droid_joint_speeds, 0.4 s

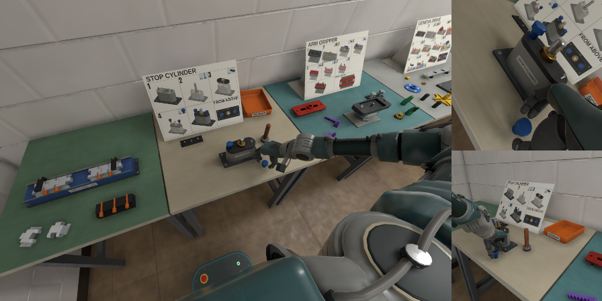R joints 74 82 -117 109 53 -15 23, 423 -321 30, 0 -1 -100, 89 45 -1, 39, tips 15 20 125, 24 73 125, 7 74 125, -10 40 66, -21 39 60. Torso joints 811. Base. Head -20 55. Camera 120 -31 671, 54 -19 -82, -34 -94 0

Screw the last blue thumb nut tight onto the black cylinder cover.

[0.00, 0.00, 0.00, 0.00, 0.00, 0.00, 0.00, 0.70, 0.000, 0.012, 0.000, 0.000, -0.010, 0.003, 0.000, -0.012, -0.001, 0.000, 0.000, 0.000, 0.000, 0.000, 0.000, 0.000, 0.000, 0.000, 0.000, 0.00, 0.00]
